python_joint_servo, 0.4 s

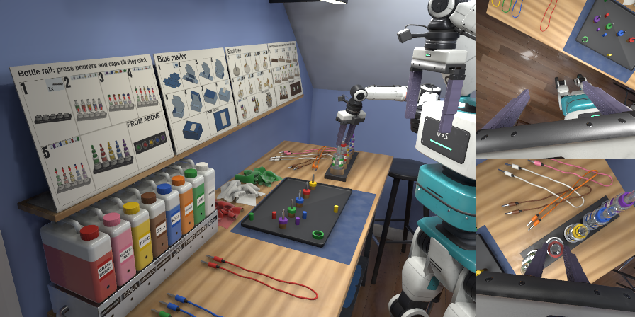R joints 79 129 -76 121 84 -85 69, 189 -616 1029, 7 -26 -96, -96 -27 0, 37. L joints 148 35 -98 88 -41 115 -118, 331 173 1337, 0 0 -100, 0 -100 0, 128. Torso joints 406. Base. Camera 886 967 1548, -11 -93 -34, -99 12 0
right.servo_j([1.375, 2.249, -1.321, 2.119, 1.469, -1.487, 1.197])
right.gripper.move(0.037)
left.servo_j([2.580, 0.603, -1.705, 1.538, -0.713, 2.011, -2.060])
left.gripper.move(0.128)
torso.move(0.406)
base.move(0.000, 0.000, 0.000)

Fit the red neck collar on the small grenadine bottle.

right.servo_j([1.369, 2.252, -1.379, 2.130, 1.438, -1.433, 1.212])
right.gripper.move(0.052)
